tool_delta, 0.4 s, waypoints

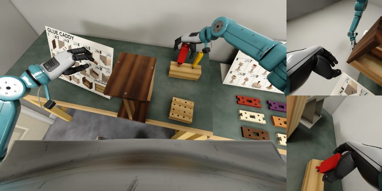R 217 490 523, 0 100 8, -75 -5 66, 81, tips 15 -1 124, 21 95 125, 4 95 125. L -207 354 328, 42 65 63, -62 72 -32, 21, tips 15 -29 124, 21 -64 126, 4 -65 125. Base. Head 0 62. Camera 1479, 0 88 47, 100 0 0

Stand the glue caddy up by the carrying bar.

R500505427500500500501t500501500i500500500m500500500 L501502500499500501501t500501500i500500500m500500500 B500500500
